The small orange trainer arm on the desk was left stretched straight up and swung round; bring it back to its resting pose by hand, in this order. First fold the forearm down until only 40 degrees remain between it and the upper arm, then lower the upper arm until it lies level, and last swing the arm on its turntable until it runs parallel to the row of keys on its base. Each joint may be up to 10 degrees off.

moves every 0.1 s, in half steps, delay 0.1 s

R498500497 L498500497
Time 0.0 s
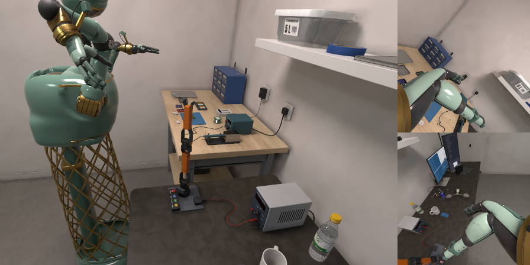C528 R438537401565569533510535407081t513490603i518589604m503589605e418523455 L437544571580499440441484421081t513510603i518411604m503411605e361590579

R499502496
R505508489500496503500
R516516478498492504500
R527526466496488505500
R537538456494482509500
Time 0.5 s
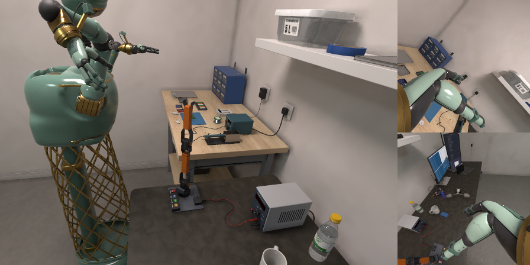C528 R440539400562570535512535407081t513490603i518589604m503589605e419523454 L437544571580499440441484421081t513510603i518411604m503411605e361590579

R547552449494476512500
R556568445493470510500
R562584443493468507500
R569600445495466506500
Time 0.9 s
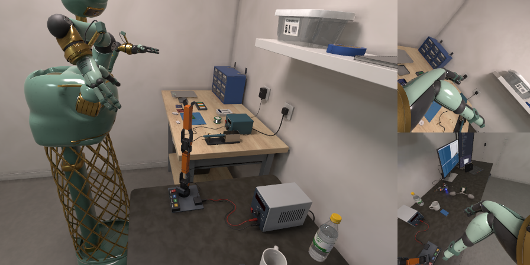C528 R450550389549576542527532409081t513490603i518589604m503590605e423522444 L437544571580499440441484421081t513510603i518411604m503411605e361590579

R573618455495464504500
R574634466496462501500e527520424
R574644479498464497500e522528418
R572650497500468490500e521538416
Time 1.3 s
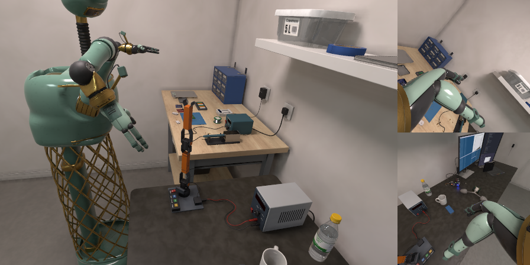C528 R468580380531579553553531421081t513490603i518589604m503590605e431528423 L438544571580499440441484421081t513510603i518411604m503411605e361590579

R567652518502472489500e519548417
R560646538503478488500e514556421
R554636555505484487500e510562424
R547620569506488488500e502568427
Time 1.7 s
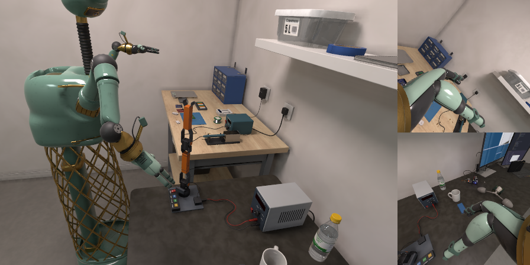C528 R482609384526575560569529434081t513490603i518589604m503590605e434536409 L438544570580499440441484421081t513510603i518411604m503411605e361590579

R542602578509492491500e494572433
R535582583511494492500e490576441 L496500501
R528562583513496493500e484578447
R524540581515496497500e480576455
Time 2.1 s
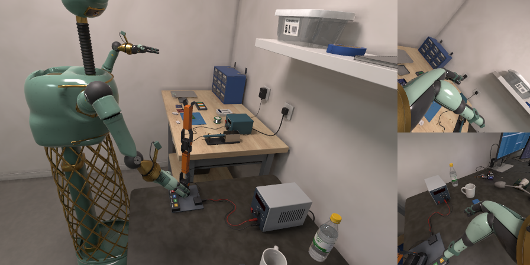C528 R492632401527569568576528441081t513490603i518589604m503590605e433552394 L437544570580499440441484421081t513510603i518411604m503411605e361590579

R519522575516496498500e476574460
R512506565516494498500e473570470
R508492556516494498500
R505484545518494497500e473562483
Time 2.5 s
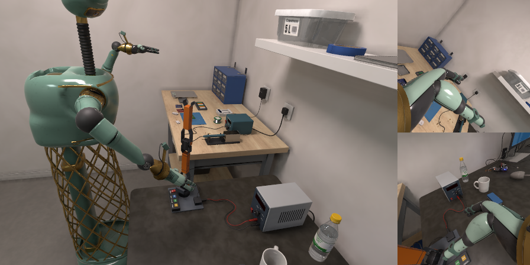C528 R497638417525560576578534448081t513490603i518589604m503590605e428568386 L437544570580499440441484421081t513510603i518411604m503411605e361590579

R503480535516492496500e463568482
R499474526514492495500e472554488
R497476517512494496500e477540495
R494480509509494496500e480532497
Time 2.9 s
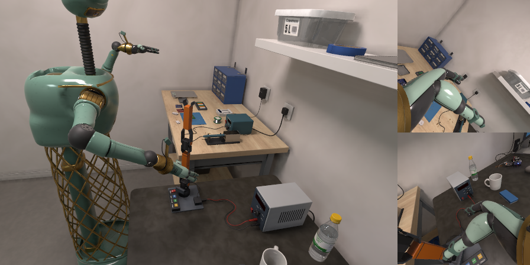C528 R499633426522550584582537456081t513490603i518589604m503590605e422580383 L437544570580499440441484421081t513510603i518411604m503411605e361590579

R495482506508496497500
R495488504505498496500
R496494501503498498500
hold
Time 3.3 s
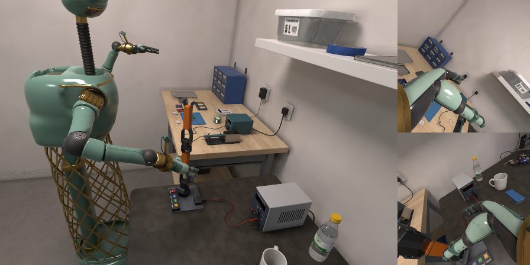C528 R498630427521545587584537460081t513490603i518589604m503590605e419585382 L437544570580499440441484421081t513510603i518411604m503411605e361590579

hold
hold
hold
R496498501
hold
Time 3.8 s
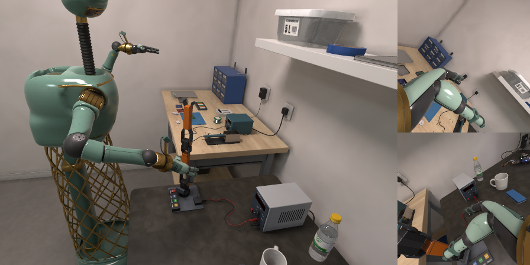C528 R498629427521544587584538461081t513490603i518589604m503590605e418586382 L437544570580499440441484421081t513510603i518411604m503411605e361590579

R494498499
hold
hold
R494482502498500497500
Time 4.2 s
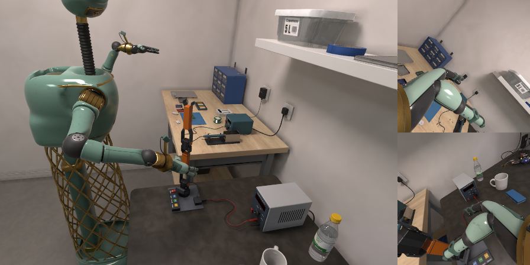C528 R498629427521544587584538461081t513490603i518589604m503590605e418586382 L437544570580499440441484421081t513510603i518411604m503411605e361590579

R490462503496502495500t500505501i500497501m500498500
R482438506493502493500t500503501m500497500
R479416508489502491500t500507502i500495502m500496501
R478406514487504489500t500514503i500490503m500493501
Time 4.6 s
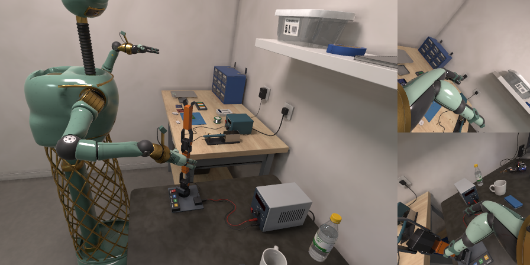C528 R495619428524547585585532458081t513493604i518586605m503587605e413588382 L438544570580499440441484421081t513510603i518411604m503411605e361590579

R479406522489504488500t500505500i500496500m500496500
R483410532489504488500t500500499i500500499m500497499
R488416541489502488500t500497498i500501498m500497499
R495424555489502488500t500500499i500498499m500496500
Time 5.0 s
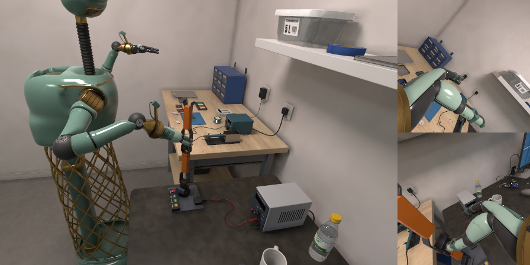C528 R492599433531553579586520452069t513500605i518581606m503582605e412588382 L437544570580499440441484421081t513510603i518411604m503411605e361590579

R502436565489502488500t500503500i500496500m500495500
R509456565491502491500t500504500i500495500m500495500
R512474558496502495500t500504500i500494500m500495500
R510488542t500504500m500496500
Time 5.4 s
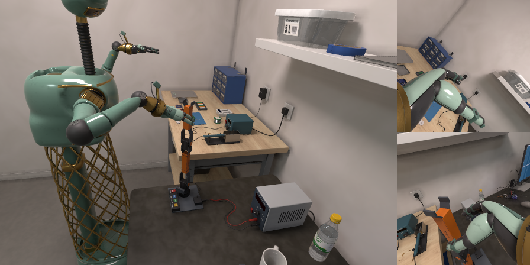C528 R494587446537557574586510449061t513502605i518576605m504576605e423575383 L438544571580499440441484421081t513510603i518411604m503411605e361590579

R508496524t500505500i500496500
Rt500513500i500492500m500495500
R499500498t500502500i500498500m500499500
Rt500497500i500503500m500501500
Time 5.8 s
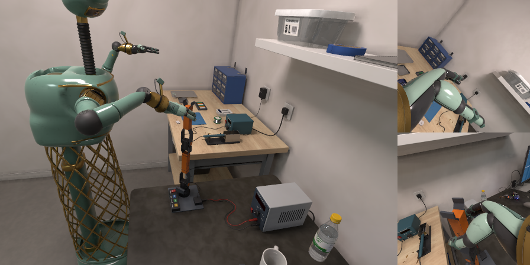C528 R496586451537557574586510449045t513511605i518568605m504571605e428569386 L437544571580499440441484421081t513510603i518411604m503411605e361590579

Rt500502500i500496500m500496500
R497500500t500504500i500495500
Rt500504500m500495500
Rt500504500i500495500m500495500
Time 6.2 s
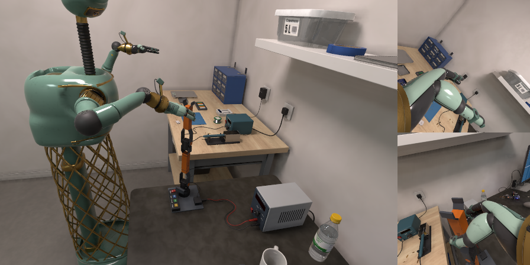C528 R495586451537557574586510449043t513512605i518566605m504568605e428569386 L437544571580499440441484421081t513510603i518411604m503411605e361590579

Rt500504500i500495500m500495500
Rt500504500i500495500m500495500
Rt500505500i500495500m500495500
Rt500505500i500500499m500499500
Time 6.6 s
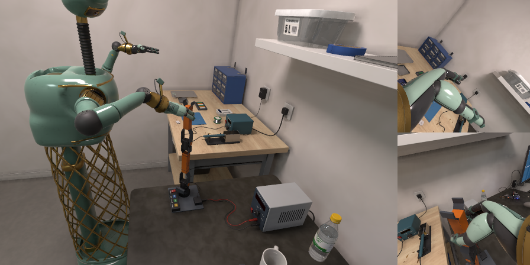C528 R496586451537557574586510449034t513516605i518561605m504563605e428569386 L437544571580499440441484421081t513510603i518411604m503411605e361590579

Rt500505500i500501500
Rt500505500m500501500
Rt500506500
Rt500505500
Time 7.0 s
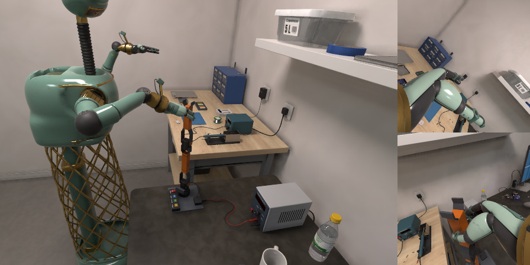C528 R495586451537557574586510449028t513522605i518562605m504563606e428569386 L437544571580499440441484421081t513510603i518411604m503411605e361590579

hold
Rt500509497i500493499m500496499
Rt501517494i500487497m500492498
Rt502524490i499483495m500490497
hold
Rm500491497
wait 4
R499500496
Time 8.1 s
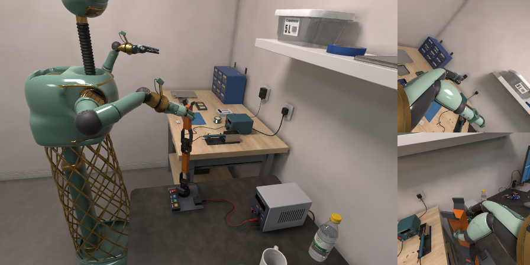C528 R495586452537557574586510449023t512525604i517560605m503562605e428569386 L437544571580499440441484421081t513510603i518411604m503411605e361590579

hold
R499500496
hold
hold
R505500504497500500500
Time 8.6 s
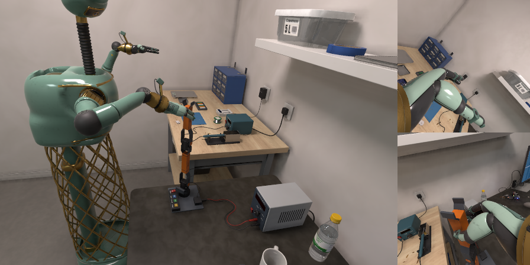C528 R495586451537557574586510449023t512525604i517560605m503561605e428569386 L437544571580499440441484421081t513510603i518411604m503411605e361590579

R512502516493500500500
R522506534487500502500
R532510548484500504500
R538520556480500507500
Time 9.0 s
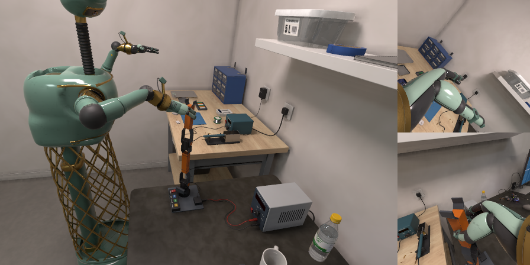C528 R498586455537561570586508449023t513525604i517560605m503561605e433563389 L437544570580499440441484421081t513510603i518411604m503411605e361590579

R539528558477500506500
R537538555477500506500
R535544549479502508500
R529550541479502508500
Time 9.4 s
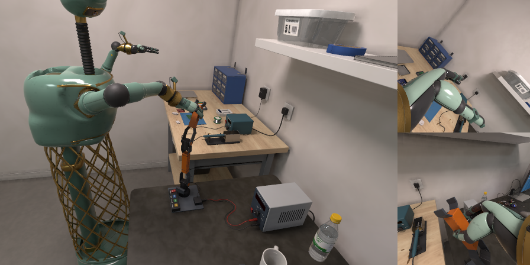C528 R506592468533574559585504448023t513525604i517560605m503560604e446553405 L437544571580499440441484421081t513510603i518411604m503411605e361590579

R525556534479500508500m500494499
R521562526477500509500
R517564520477502509500
R514568512477502509500
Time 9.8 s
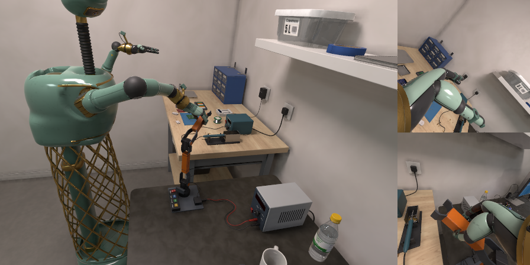C528 R511604476527586544585501447023t513524604i517559605m503560604e454552421 L437544571580499440441484421081t513510603i518411604m503411605e361589579

R508570504478500511500
R502570496477500512500
R496570488477500512500 L498498494
R490570480477500512500
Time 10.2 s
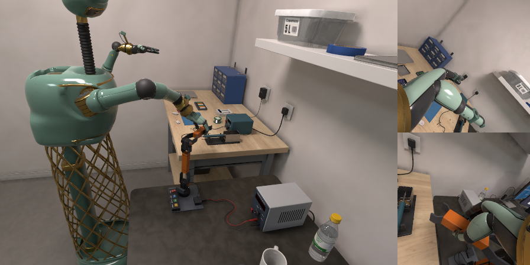C528 R513620479519594528585499447023t514524604i517559605m503560604e459558433 L437544571580499440441484421081t513510603i518411604m503411605e361589579

R487566472477498512500
R484560467477498512500
R482552464478500511500
R483538470483500507500
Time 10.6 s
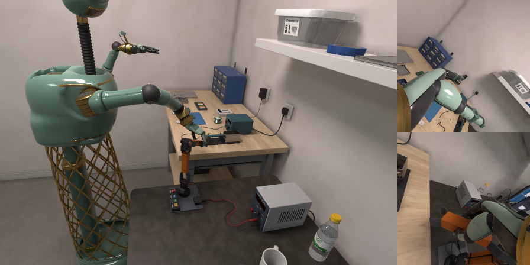C528 R509636474508599508585498448023t514524604i517560605m503560604e461565440 L437544571580499440441484421081t513510603i518411604m503411605e361589579

R489524478491498504500
R494510485
R497502490498500501500
Rt500525490
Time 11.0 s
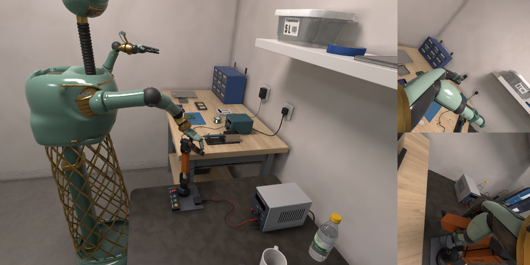C528 R507640470504600502586497449023t514524604i517560605m503560604e461566440 L437544571580499440441484421081t513510603i518411604m503411605e361589579

L499500496
hold
R495494486503500498500
R490488475506500498500
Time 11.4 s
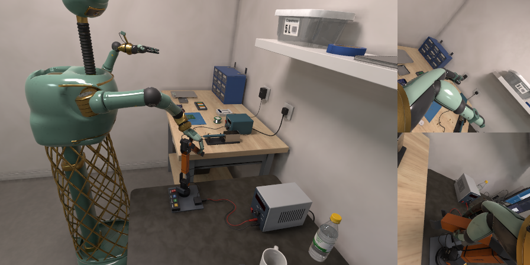C528 R507640470503600501586497449023t513524604i517560605m503560604e461567440 L437544571580499440441484421081t513510603i518411604m503411605e361590579

R480482458510498497500e495484442
R470478441515498497500e489478419
R463480431519498496500
R460486428519498496500 L498498494
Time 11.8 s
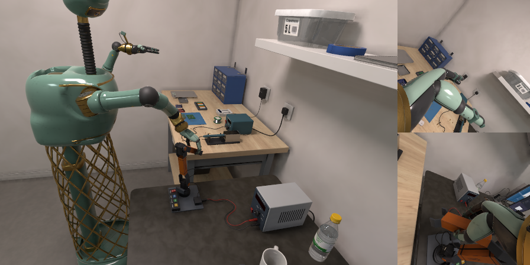C528 R502636462506599510587500450023t513524604i517559605m503560604e458561423 L437544571580499440441484421081t513510603i518411604m503411605e361589579

R460494428519498496500
R460502430520498498500
R460510430522500496500
R459518433521500495500
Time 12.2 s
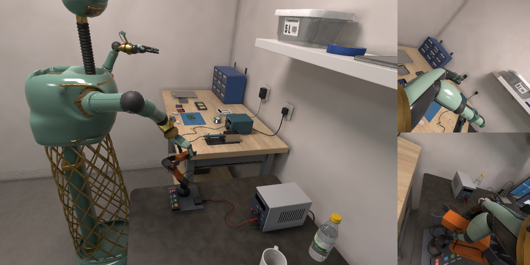C528 R494635449508597523587504451023t513524605i517559605m503560605e451561407 L437544571580499440441484421081t513510603i518411604m503411605e361589579

R461526435521500495500
R461532439521498495500
R460538445519498496500
R462544451519498496500
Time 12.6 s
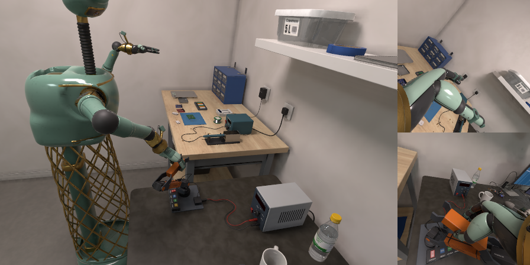C528 R487641436513591538588507453023t512524604i517559604m503560605e435571389 L438544571580499440441484421081t513510603i518411604m503411605e361590579

R468548456519496496500
R472550461518496497500
R479540474513496498500
R487526485507496500500
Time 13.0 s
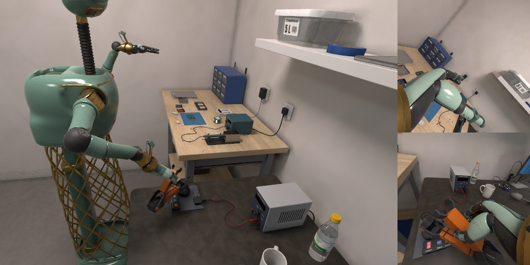C528 R480651426516584551589510456023t512525604i517560604m503561605e418582382 L437544570580499440441484421081t513510603i518411604m503411605e361590579

R502512489503494500500
R516502491497488500500
R536498484492480496500
R554498479491472494500
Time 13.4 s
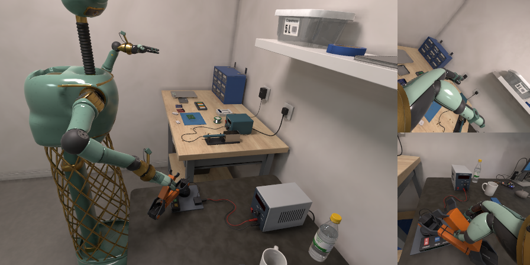C528 R481654423514583554592509463023t512524604i517560604m503561605e422580383 L437544571580499440441484421081t513510603i518411604m503411605e361590579

R563500482491468494500
R566500489491468494500
R565500495491472494500
R560500498491474494500
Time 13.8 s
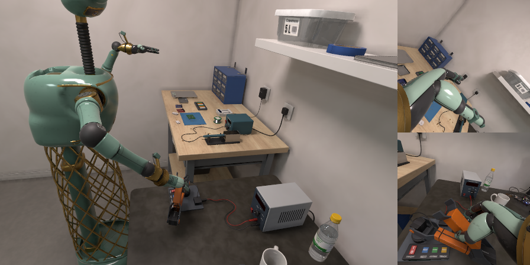C528 R493654420505586551598504483023t509525604i517559604m503561605e431579387 L437544571580499440441484421081t513510603i518411604m503411605e361589579

R546500502494480495500t507524491i500486497m500491498
R530498503496490495500
R514498502499496496500
R504498499t510523491i499486496m500490496
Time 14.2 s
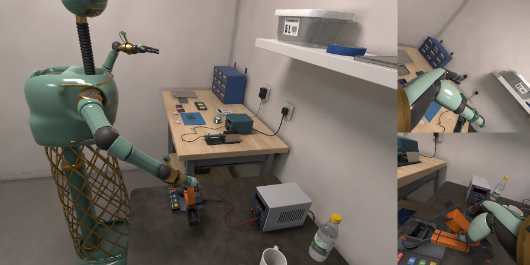C528 R503654420499588547600501500023t507526604i518559605m503563607e438584391 L438544571580499440441484421081t513510603i518411604m503411605e361590579

hold
hold
Rt508518494i499489497m500492497
R499498498499502498500t503506499i500496499m500497499
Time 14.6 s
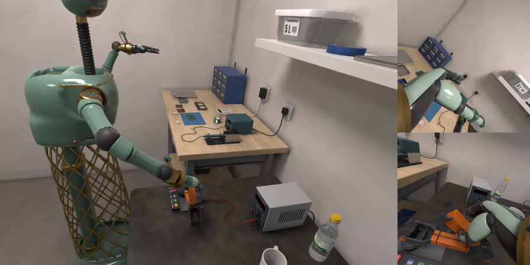C528 R504654420499588548600501500023t507526603i518559605m503563606e438584391 L437544571580499440441484421081t513510603i518411604m503411605e361590579

Rt500499500i500501500m500501500
Rt500498500i500502500m500502500
Rt500497500i500503500m500503500
Rt500497500i500504500m500504500
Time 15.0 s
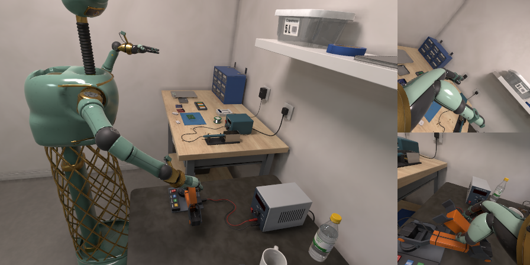C528 R504654420500588547600500499028t507523604i518562605m504565606e438584391 L437544571580499440441484421081t513510603i518411604m503411605e361590579

Rt503488500i500507500m500506499
Rt504489500i500505500m500502499
Rt504492500
Rt503497501i499500500m500498500
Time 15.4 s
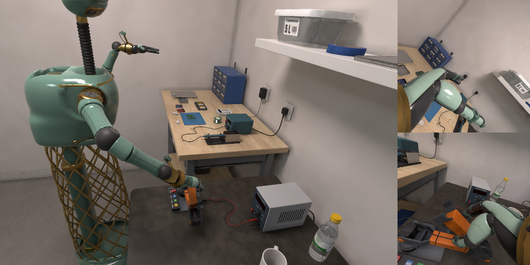C528 R504654420500588547600500499043t510513604i518568605m504569605e437584391 L438544571580499440441484421081t513510603i518411604m503411605e361590579

R497498500t502496501i499503500m500502500
R496488495501504494500t501488500i500512500m500511500
R495472489502508486500t501497500i500503500m500503500
R490452483504512478500t501491500i500508500m500508500
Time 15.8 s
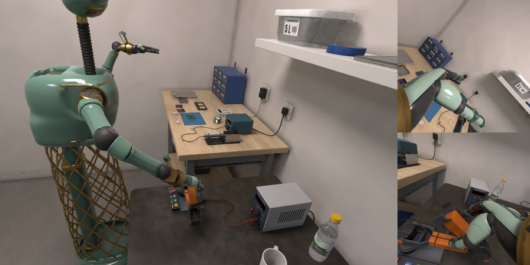C528 R504652419504588548600497497057t512505605i518575606m503575606e436584390 L438544571580499440441484421081t513510603i518411604m503411605e361590579

R486440481505514472500t501495500i500504500m500504500
R486452488504512478500t500492500i500508500m500508500
R489470495502506486500
R492480496501506492500
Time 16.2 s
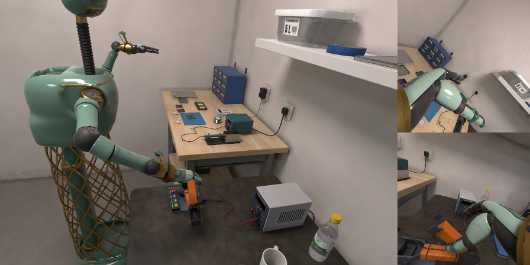C528 R502642416523584548597481488071t513498605i518581606m503581606e426581384 L437544570580499440441484421081t513510603i518411604m503411605e361590579

R495480496501506492500
R496474501502504489500e492484496
R494476502502504489500e490484497
R490472503505504487500t500498500i500501500m500502500e487488495
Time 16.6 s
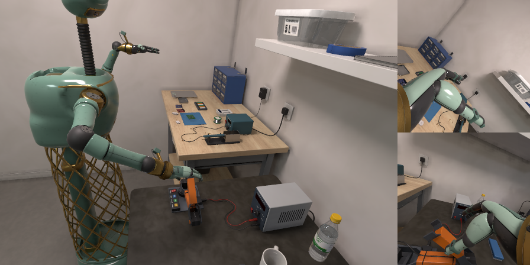C528 R502637415531582548595474484074t512496605i518583606m503583606e422580383 L438544571580499440441484421081t513510603i518411604m503411605e361590580

R483456500505508479500
R478438501505514472500i500502500e492442499 Le501498502
R481444501504514475500
R484442509504510475500
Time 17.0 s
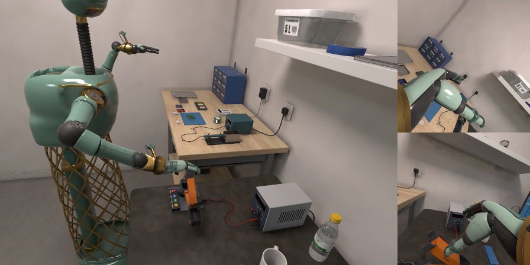C528 R499629414545576547590463476078t512494605i518585606m503584606e417576381 L437544570580499440441484421081t513510603i518411604m503411605e361590579

R488454514503506480500
hold
hold
hold
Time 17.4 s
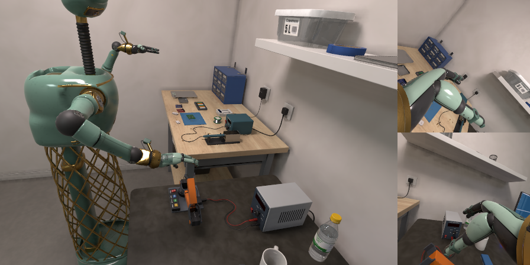C528 R498622415554571546584454472078t512494605i518585605m503585606e418568382 L438544571580499440441484421081t513510603i518411604m503411605e361590579

hold
hold
hold
R498500501
hold
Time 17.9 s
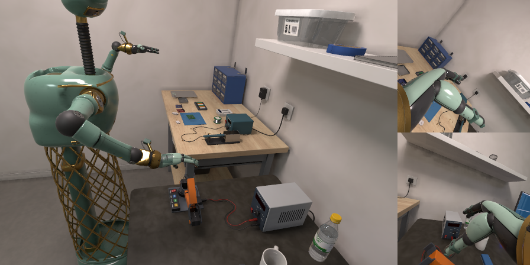C528 R498622415554571546584454472078t512494605i518585606m503585606e418568382 L437544570580499440441484421081t513510603i518411604m503411605e361590579

hold
hold
hold
hold
